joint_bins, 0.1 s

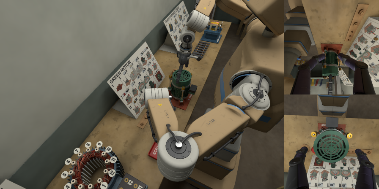R joints 120 -9 -104 96 -68 26 107, 314 -3 216, 1 1 -100, 0 100 1, 126, tips 0 -75 146, 0 74 146. L joints 108 69 -109 129 -53 17 -21, 311 235 188, 4 -55 -84, 100 8 0, 33, tips 0 25 146, 0 -25 147. Torso joints 544. Base. Camera 123 694 862, 38 -54 -76, -87 -49 -9

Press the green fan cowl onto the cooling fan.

132 132 132 132 125 131 127 255 128 128 128 128 128 128 128 128 128 128 128 128 128 69 128 128 128 128 128 128 128 128 128 128
